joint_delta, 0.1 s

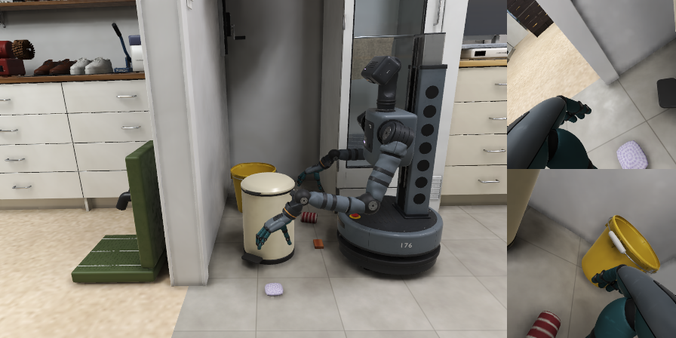R joints -37 32 16 127 12 -54 30, 316 -340 226, 9 -7 -99, 95 -28 11, 96, tips 15 -12 123, 21 106 124, 4 106 125, -13 107 122, -28 104 102. L joints 20 13 4 83 14 -67 -2, 527 263 219, 0 -3 -100, -100 -6 0, 96, tips 15 12 123, 21 -106 124, 4 -106 125, -13 -107 122, -28 -104 102. Torso joints 170. Camera 549 1454 898, 4 -95 -30, -100 -3 -3

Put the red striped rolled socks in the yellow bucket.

R495507510517510485503500 L504501501514500482502500 T479
